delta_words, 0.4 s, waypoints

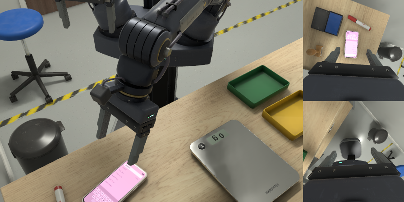R -160 396 659, 0 100 0, -98 0 19, 110. L -73 492 357, -27 92 -29, -73 0 68, 84. Camera 627, 0 71 70, 100 0 0

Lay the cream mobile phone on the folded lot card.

R right 0 tipaway 0 L right 1 up 1 away 1 tipaway 0
